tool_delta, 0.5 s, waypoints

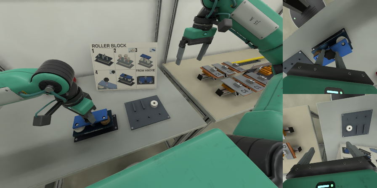R 219 199 411, 0 100 0, -93 0 -36, 110. L -221 353 201, 0 100 0, -91 0 42, 35. Base. Camera 464, 0 72 70, 100 0 0

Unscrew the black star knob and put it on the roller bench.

R500500500500500500500 L500501501500500409465 B500500500
